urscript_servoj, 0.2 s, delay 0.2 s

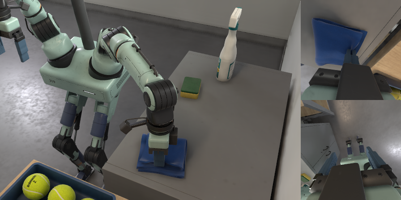R joints -46 19 0 81 -20 89 46, 296 23 1095, 0 0 -100, 0 -100 0, 94. L joints 22 41 -44 39 22 84 58, 373 584 932, 3 2 -100, 94 33 4, 4. Torso joints 280. Camera 872 791 1581, -71 -33 -63, -43 91 0
servoj([-0.7963, 0.3250, -0.0005, 1.4140, -0.3498, 1.5519, 0.8016]) # right
rq_move(0) # right
servoj([0.3872, 0.7147, -0.7596, 0.6736, 0.3894, 1.4678, 1.0138]) # left
rq_move(245) # left
set_torso([0.280])

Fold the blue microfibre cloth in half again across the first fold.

servoj([-0.7962, 0.3258, -0.0005, 1.4134, -0.3497, 1.5520, 0.8016]) # right
servoj([0.3784, 0.7187, -0.7625, 0.6731, 0.3855, 1.4533, 1.0216]) # left
rq_move(238) # left
